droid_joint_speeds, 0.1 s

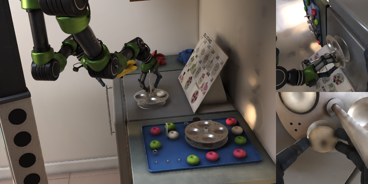R joints -43 29 61 -30 -61 -127, 560 166 917, 0 3 -100, -100 3 0, 37, tips 0 -27 146, 12 27 147, -12 27 147. L joints 52 -9 107 34 -106 -136, 345 299 985, 18 -92 -35, 30 39 -87, 126, tips 0 75 145, 12 -74 147, -12 -74 147. Torso joints 747. Base. Camera -230 -1378 1704, 38 82 -42, 89 -45 -7

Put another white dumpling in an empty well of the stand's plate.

[-0.01, -0.01, -0.06, -0.02, 0.05, 0.05, 0.82, 0.000, 0.000, 0.000, 0.000, 0.000, 0.000, 0.000, 0.000, 0.000, 0.00, 0.00, 0.00, 0.00, 0.00, 0.00, 0.00, 0.000, 0.000, 0.000, 0.000, 0.000, 0.000, 0.000, 0.000, 0.000, 0.000, 0.000, 0.000, 0.00]
